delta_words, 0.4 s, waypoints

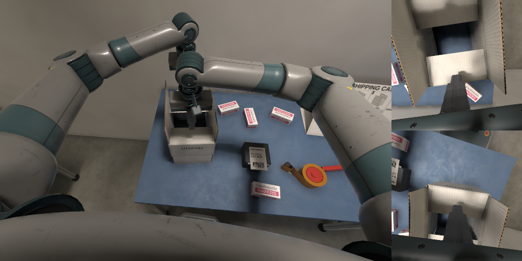R -15 554 365, 0 100 0, -100 0 -5, 0. L -34 554 560, 0 100 1, -100 0 -5, 0. Base. Head 8 58. Camera 1628, 0 85 53, 100 0 0

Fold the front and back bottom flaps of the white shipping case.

R right 40 up 57 away 25 ccw 1 L left 17 up 56 near 12 tipnear 5 ccw 6 tipright 5 open 15
